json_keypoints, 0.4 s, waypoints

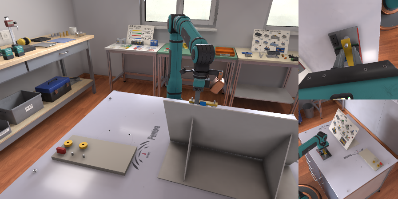R 503 190 76, 0 0 -100, -100 -2 0, 23. Base. Camera 1367 232 520, -84 -28 -47, -31 95 0
{"arm": {"points": [503.2, 190.5, 195.9, 525.0, 190.7, 75.9, 481.9, 189.7, 75.8]}, "base": [0.0, 0.0, 0.000]}

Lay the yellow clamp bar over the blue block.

{"arm": {"points": [503.2, 191.9, 195.7, 532.4, 192.2, 75.7, 474.3, 190.9, 75.7]}}
